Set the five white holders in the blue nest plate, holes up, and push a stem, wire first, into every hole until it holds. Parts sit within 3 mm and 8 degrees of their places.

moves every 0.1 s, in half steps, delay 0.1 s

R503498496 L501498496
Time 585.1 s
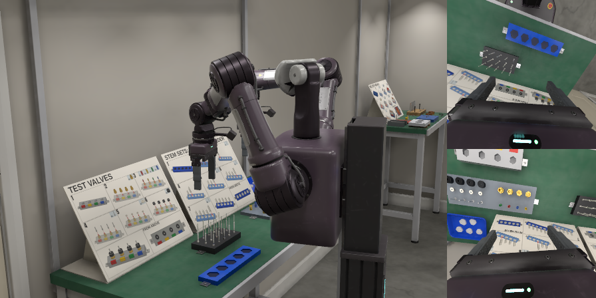C514 R518629761500600500469500405110e583553723 L481629657500600500469500405110e504539579

R500494498 L501494496
R500482498e496486501 L502484498e499486504
R501468496e497470504 L502470498e497470505
R503456496e498458502 L503458496e499460504
R503448496e495454497 L503450496e504458503
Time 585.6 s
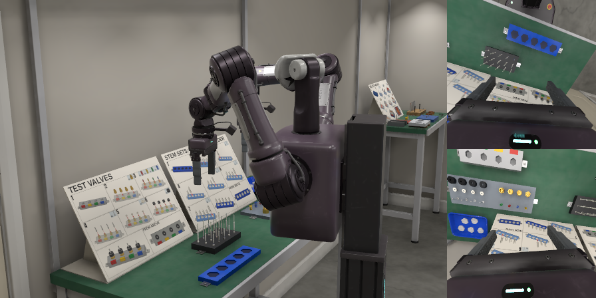C514 R518624761500600500469500405110e583550723 L481624657500600500469500405110e504536579

R500448498e494456499 L501450496e502460502
R501456496e496460501 L500456498e499462504
R501462496e495462503 L500460498e499462506
R502460498e496460501 L500460498e499460504
R502456498e496460501 L502458498e499460504
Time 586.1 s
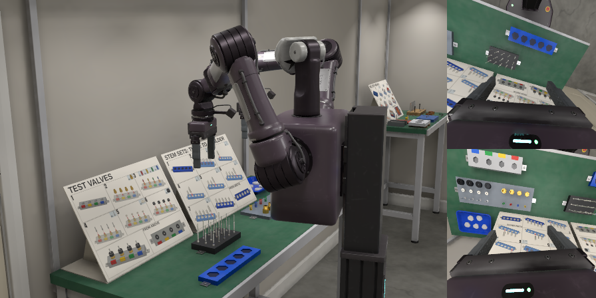C514 R518612761500600500469500405110e583538722 L481611657500600500469500405110e504524579

R503456496e496460501 L503458496e499462504
R501462496e497462504 L503462496e497462504
R501462496e497462504 L501462496e497462505
R501468496e497464505 L500468498e494462507
R502478498e498474508 L500480498e494472507
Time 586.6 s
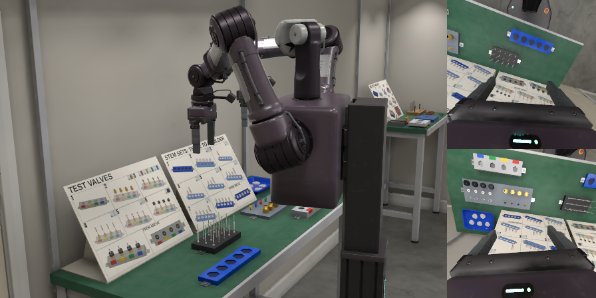C514 R518601761500600500469500405110e583526722 L481600657500600500469500405110e504513579

R502492498e497490505
L503498496
hold
hold
hold
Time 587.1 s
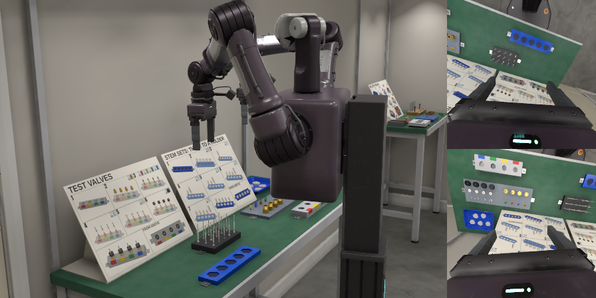C514 R518600761500600500469500405110e583523723 L481599657500600500469500405110e504509579

B499498502
B494492512
B487483527
B480473542
B475464554
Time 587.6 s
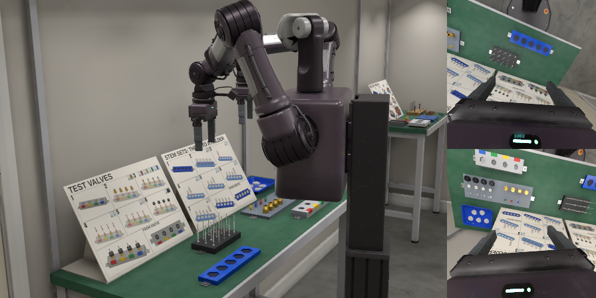C514 R515599761500600500473500404110e583523726 L482599655501600500473500404110e509509580

B472458562
B470455566
B469454567
B471457564
B475462557
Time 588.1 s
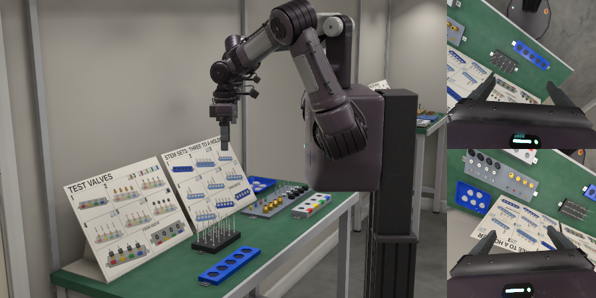C514 R503600765500600500499500400110e577523745 L499599654500600499499499400110e540509586

B480470547
B485479533
B492489517
hold
hold
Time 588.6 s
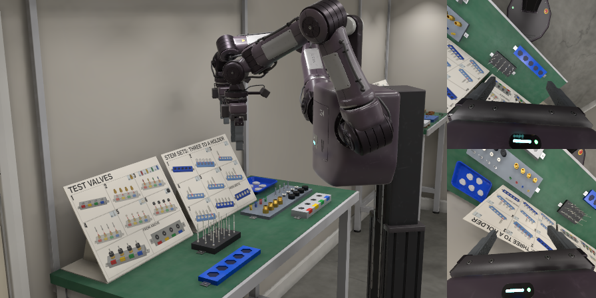C514 R495600765500600500512500401110e570523757 L506599654500600500512500401110e559509593

hold
hold
hold
hold
hold
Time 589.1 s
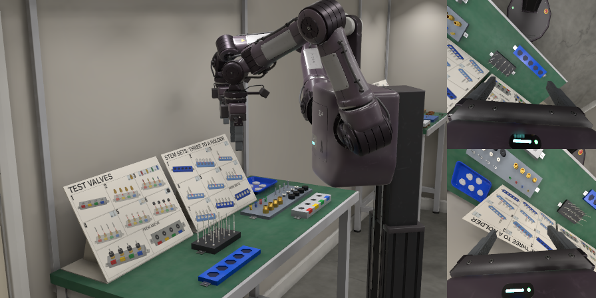C514 R495600764500600500512500401110e570523757 L506599654500600500512500401110e559509593

hold
hold
R502498498
R505498507500502502500
R504498519497504504500
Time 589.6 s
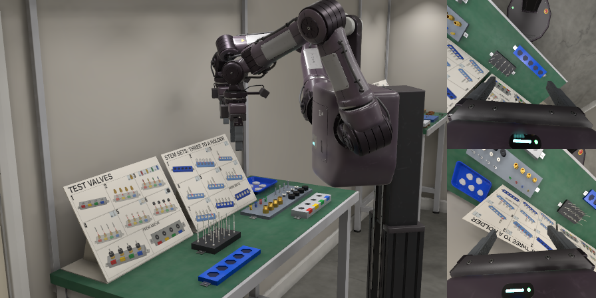C514 R495599765500600500512500401110e570523757 L505599654500600500512500401110e559509593

R503500533493506507500
R505504546492510509500
R507506558492512509500
R510510569490514510500
R516518581487516512500e516540534
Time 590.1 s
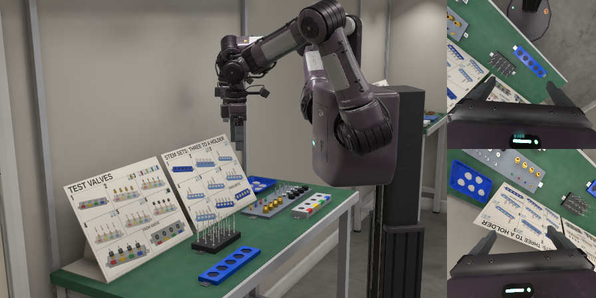C514 R496601778493599493503493400110e574527761 L505599654500600500512500401110e559509593

R525530591487516512500e517548538
R534544597487518512500e515552536
R539556598488518510500e514556533
R546570595490516508500e507562534
R552584588491516506500e503566533
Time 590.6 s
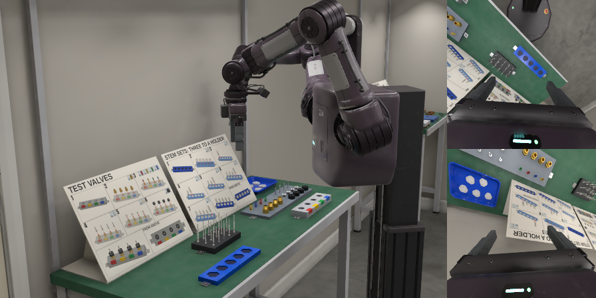C514 R504613804480596482488479403110e579540771 L506599654500600500512500401110e559509593

R555594581493514505500e498570530
R559602573496512501500e491572527
R559608561496508497500e481572523
R559608551499504496500e472572519
R554602544501502494500e469568514
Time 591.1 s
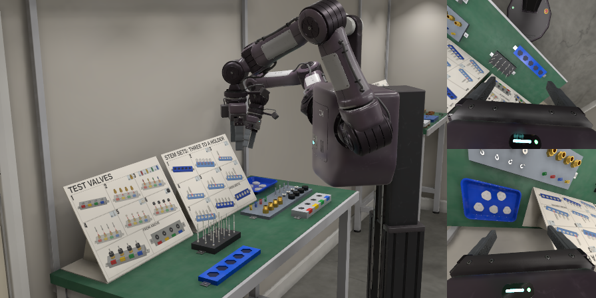C514 R519642825476595478479472406110e578559778 L506599654500600500512500401110e559509593

R550594537504498491500e461562511
R545580531508494489500e460554504
R539566528510492490500e462550498
R529550526512490490500e456546497
R523538527513486488500e450540494
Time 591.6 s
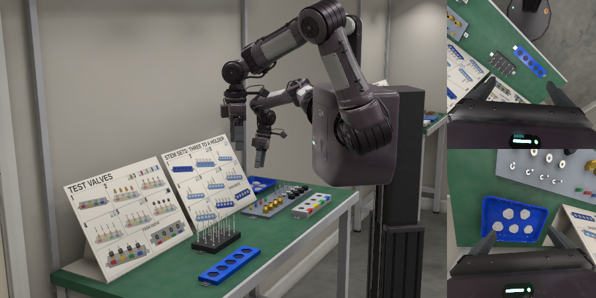C514 R530664835484597481480478405110e570575780 L505599654500600500512500401110e559509593

R516524532515484489500
R511514529515486489500
R505500526514488491500e464516489
R502494523514488493500e473508492
R498488520513490496500e475510493
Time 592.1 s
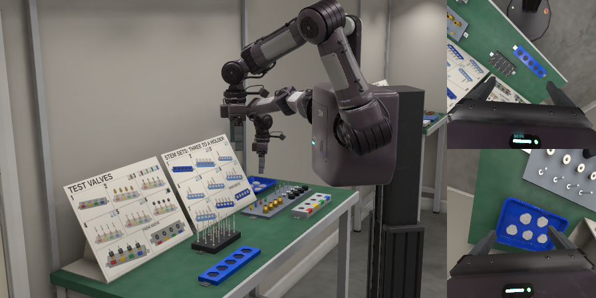C514 R533670844497600493493492401110e558583778 L505599654500600500512500401110e559509593

R501488515511492496500e477512491
R500490510507494495500e479506492
R499492504505496497500e485504495
R500494498e493504496
Re496504499
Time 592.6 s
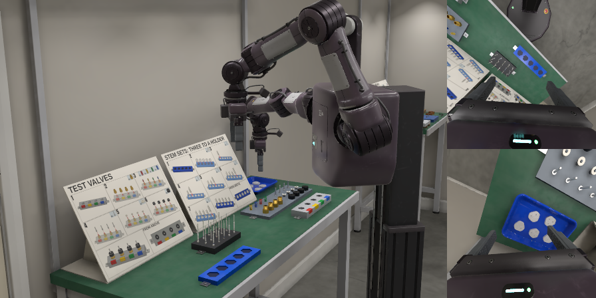C514 R532668849501600500499500400110e553584777 L505599654500600500512500401110e559509593

hold
hold
hold
hold
R497502495500500502460 L489492492504494503500
R493508496500500502460 L477482483509488506500
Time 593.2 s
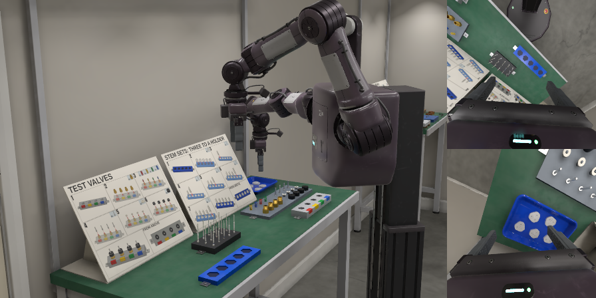C514 R532668849500600500499500400110e553584777 L505599654500600500513500401110e559509593

R488512498502500500460 L462474468513482509500
R488516498 L448470453516478511500
R490518498 L446468446518474512500
R495520497500500500460 L449472441516472511500
R498522498500500500460 L450478435514472511500e497514446
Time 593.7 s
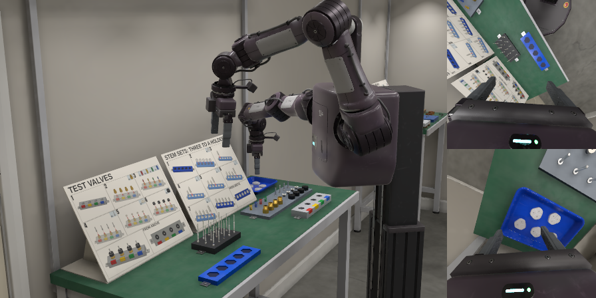C514 R528673850500600500499500400074e549588775 L492591643490599513532516407110e560510581

R501524496500500502469 L453480429514472509500e490522441
R503518496 L455486421513472509500e486528436
R503510496 L457492418513472509500e492530439
L463496413511470506500e494534440
L468502408509468504500e497534442
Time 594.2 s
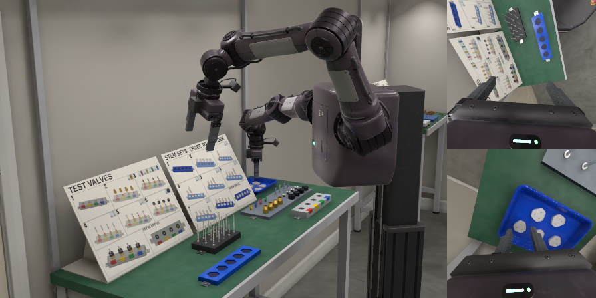C514 R528679849499600499499499400039e550590775 L478588622477595521554531422110e559516563

L472508407510470502500e499538443
R503498496 L479514404510470502500e503540445
L485522403508468502500e503546445
L491526404506470499500e506542452
L495530405506470499500e509542457
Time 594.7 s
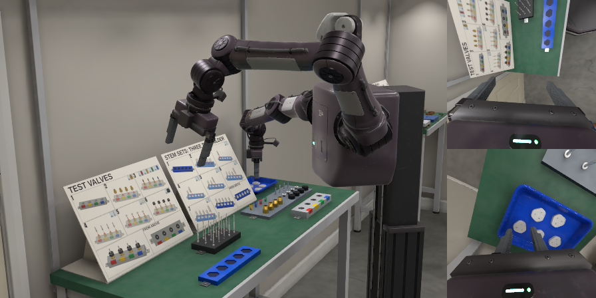C514 R528679850499600500499500400039e550590775 L471592596469593522574538444110e560528545

L501534406505470497500e511546457
L508540408505472495500
L514544409503474495500
L520548412503474495500e517544467
L525550417504474493500e517548467
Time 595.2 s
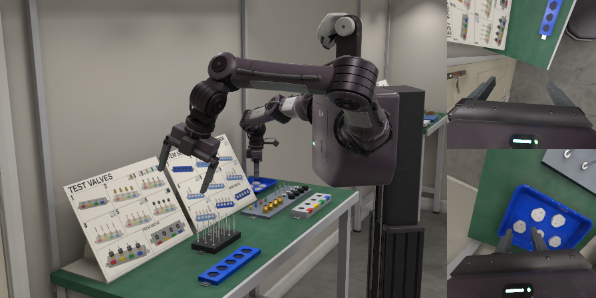C514 R528679849499600500499500400039e550590775 L472603570468593518588536468110e565540533

L531554418502474492500e520540473
L536556422502474490500e523534478
L541558429504476491500e524534480
L544558433502478490500
L539548447502482490500
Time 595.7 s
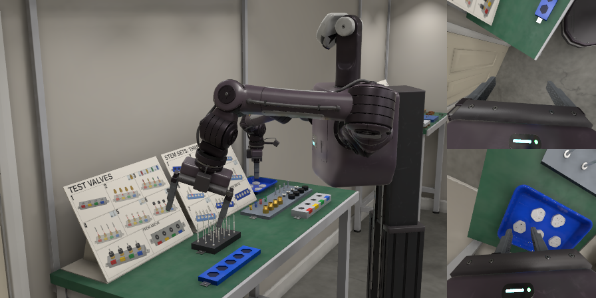C514 R528679849499600500499500400039e550590775 L481619549472595513595529492110e573552525

L529534465502488492500
L516518481499494496500
hold
hold
hold
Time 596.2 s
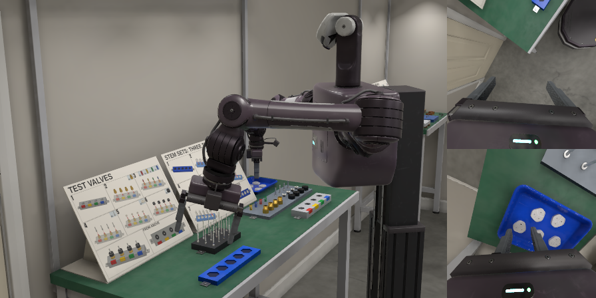C514 R528679849499600500499500400039e550590775 L486625543476596512597524499110e576557523

hold
hold
R503496496
R505494495 L505498497
hold
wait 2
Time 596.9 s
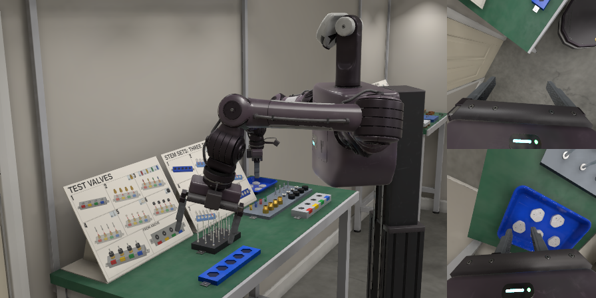C514 R528678849499600500499500400039e550589775 L486625542476596512597525499110e576557523

R501514504502498500500
R498528510
R499530506500498498500
R502526500
R502518500502498500500
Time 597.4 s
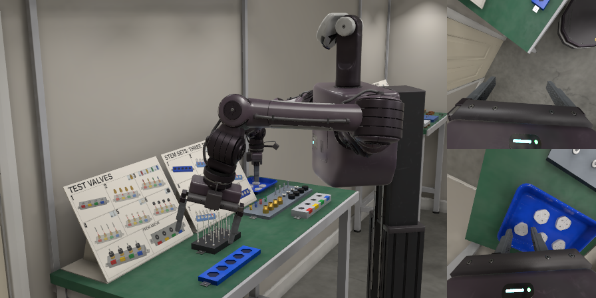C514 R528683851500600500500500400039e549594774 L486625542476596512597524499110e576557523

R502510498
R502502498
hold
hold
R500498498500500500461
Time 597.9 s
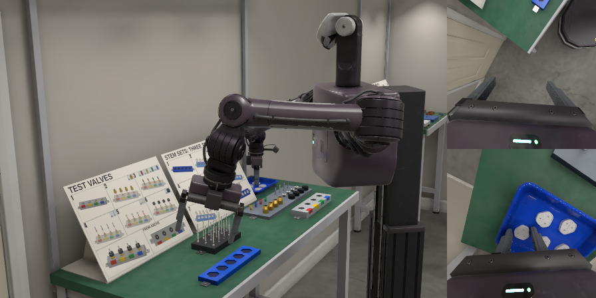C514 R528686851500600501501501400039e550595774 L486625542476596512597525499110e576557523

hold
hold
hold
hold
hold
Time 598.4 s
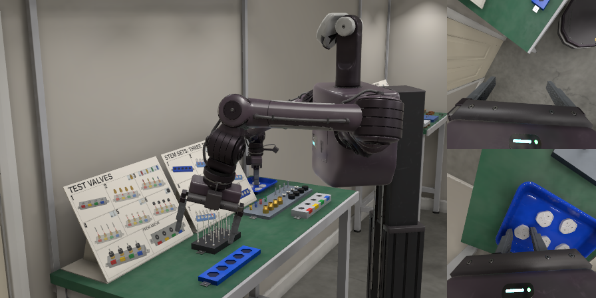C514 R528686851500600501501501400031e550596774 L486625542476596511597524499110e576557523

hold
hold
R503478496
R501458494500500502500
R502448478500502502500
R506450452 L503500496
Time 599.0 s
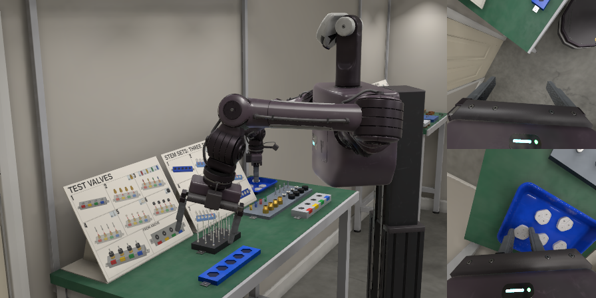C514 R528682851499600501501501400030e549593774 L486625542476596511597524499110e576557523

R505464436496500499500
R503478433
R499490433
R497492424500500500500
R496496407e575486503
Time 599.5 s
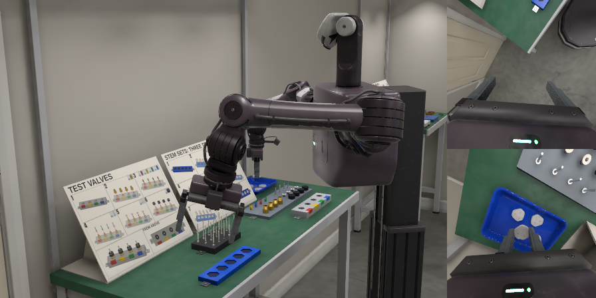C514 R528674835499600500500500400030e571577781 L486625542476596512597525499110e576557523

R499498396
R499498392
R499500392500496500500
R497500393500490500500
R497500391498486500500
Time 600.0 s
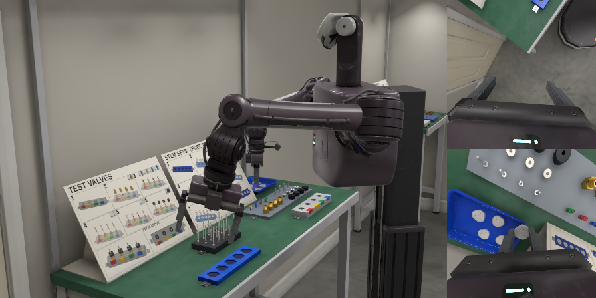C514 R527674811499600501501501400030e588574779 L486625542476596512597524499110e576557523

R499500394498484500500e515504497
R499500396498484500500e513508498
R499498394498486500500
R499500394498486500500
R497500393500484500500
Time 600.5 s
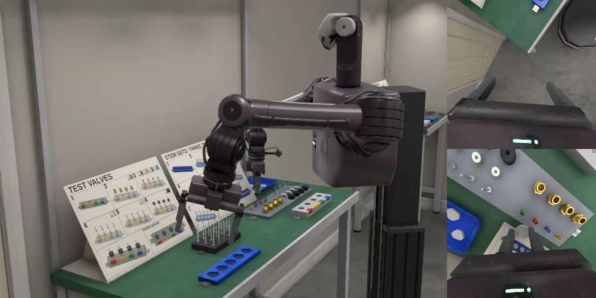C514 R525674778500600501515501401030e593574778 L486625542476596512597524499110e576557523

R497500393500484500500
R499500396500486500500
R499500396498486500500
R499500396498486500500
R499500396500486500500
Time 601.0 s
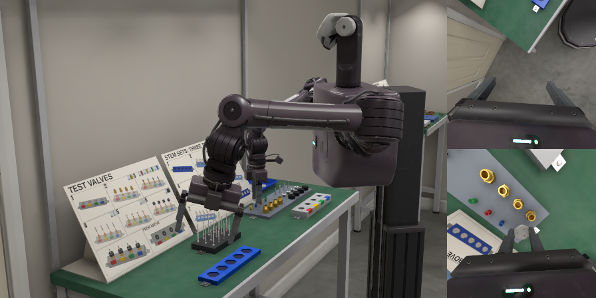C514 R524674748500600501530501404030e583575780 L486625542476596512597524499110e576557523

R499500396500484500500 L502498500
R499500396498484500500
R499500396498486500500
R497498395500486500500e376526467
R497498395500486500500e368518449
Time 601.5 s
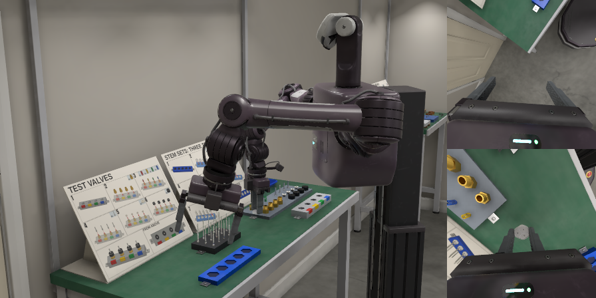C514 R523675719500600500543500410030e558581779 L486625542476596512597524499110e576557523

R494500397500486500500e369514433
R488500396500484500500e373508419
R480500396498484500500e381484402
R469500400498486500500e395466393
R465498403500486500500e414472393
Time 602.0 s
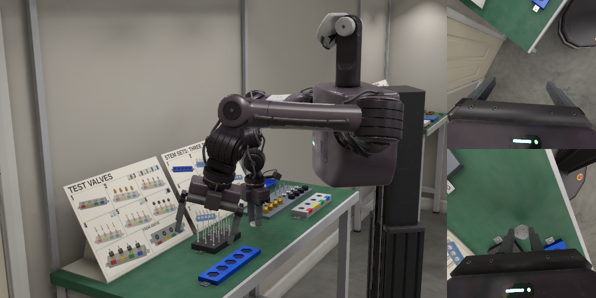C514 R519675689500600500555500417030e522583758 L486625542476596512597524499110e576557523

R463498403500486502500e430474390
R462500405498484502500e447482398
R462500407498484500500
R462498407500486500500
R462498407500486502500
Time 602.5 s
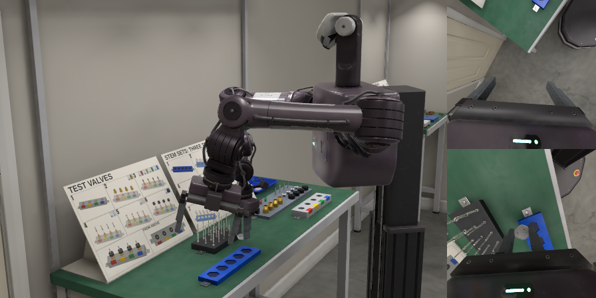C514 R508675662500600501567500425030e504577729 L486625542476596512597524499110e577557523

R460498404498486502500
R460500404498486500500e489500404
R462500405500484500500e496498397
R462500405500484502500e504504399
R464506413498486502500e510506408
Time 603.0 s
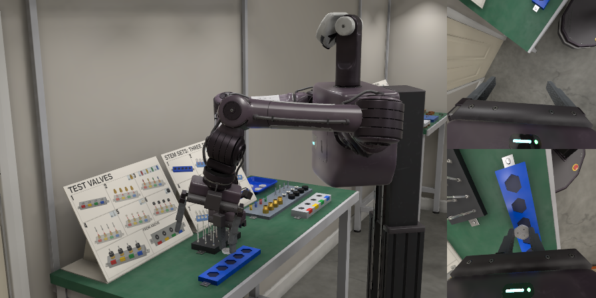C514 R497675635500600501577500436030e500578702 L486625542476596512597525499110e577557523

R468516424498486502500
R476526446498486502500
R488534471500486502500
R494530489500490500500
R500520500
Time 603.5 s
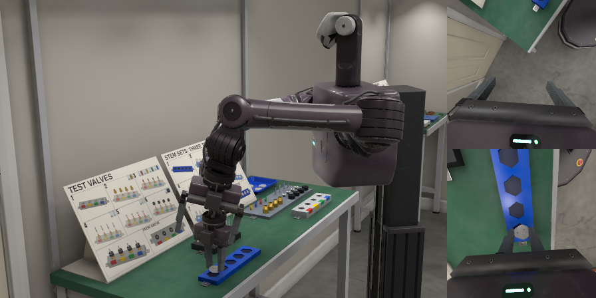C514 R489680617500600500584500446030e504581682 L486625542476596512597524499110e577557523

R502510502
hold
hold
hold
hold
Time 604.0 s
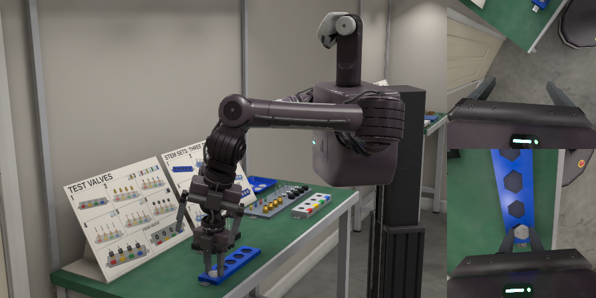C514 R488683616500600501586500449030e505583681 L486625542476596512597525499110e576557523

hold
hold
R501504506500500502500
R498502508
R496502509
R496500509498500502500
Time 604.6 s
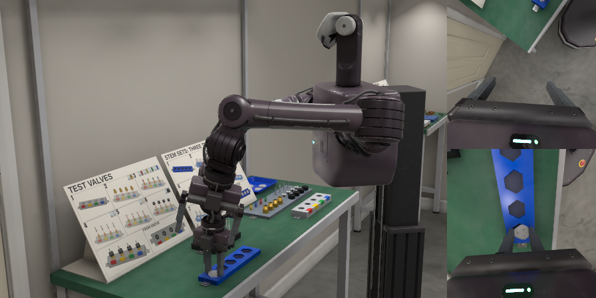C514 R488683616500600500586500449030e504583681 L486625542476596512597525499110e576557523

R496500509
R498500508500500500500
hold
hold
hold
R504498503
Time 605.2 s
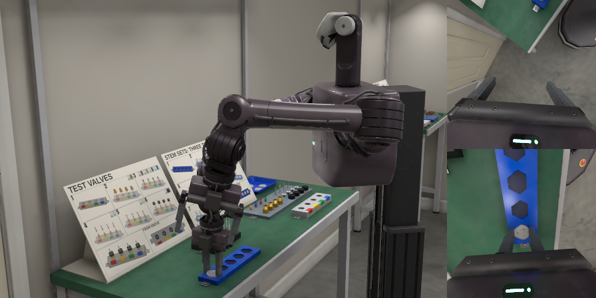C514 R487683617500600500586500449030e504583683 L486625542476596512597525499110e577557523

R503498505
R503498507
R503500507
hold
R503500507502500500500
hold
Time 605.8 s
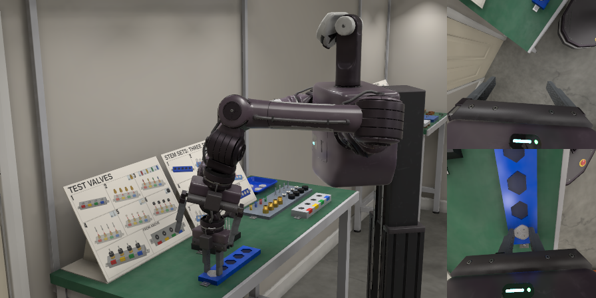C514 R488683617500600499586500449030e504583683 L486625542476596512597525499110e577557523

hold
R501500506
hold
R501502504
hold
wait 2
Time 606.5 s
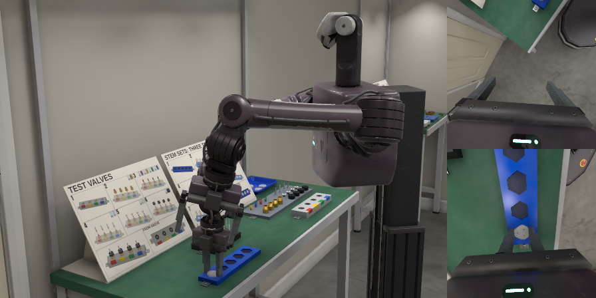C514 R487684617499600500586500449030e504583683 L486625542476596512597525499110e577557523

R501500504500500500510
R501500504500500500505
hold
hold
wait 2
R504492503
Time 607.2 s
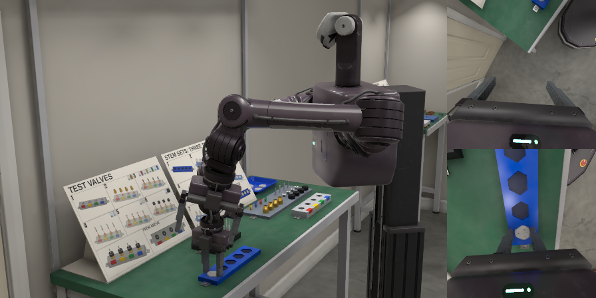C514 R487684617500600500586500449035e504583683 L486625542476596512597524499110e577557523

R504478503
R507464514500498500504
R516454534500494500500
R527460558500492500500
R539474581500492500500e487472577
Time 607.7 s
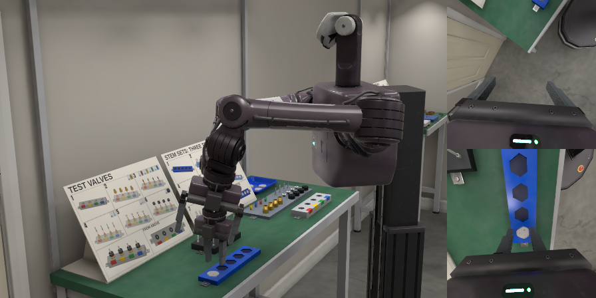C514 R490676622499600500587501452035e502579688 L486625542476596512597525499110e577557523

R546488595500490500500
R548496597500490500500
R550500598500492498500
R550500598500492498500
R548498597500490500500e516488585
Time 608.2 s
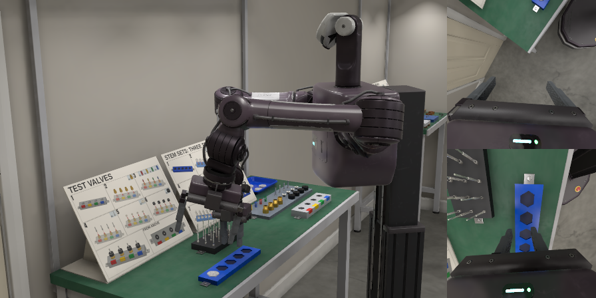C514 R502674648499600500591500459039e500574713 L486625542476596512597525499110e577557523

R548498597502490500500
R548498595502490498500
R548500597500492498500
R547500599500492500500e545494593
R545500599500490500500
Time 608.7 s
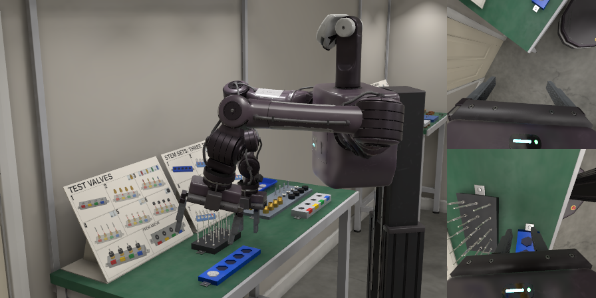C514 R516673675499600500595500468039e508572738 L486625542476596512597525499110e577557523

R539500600502490500500
R532500602502492500500
R524498605500492498500e615522605
R515498607500490498500
R511500608500490500500
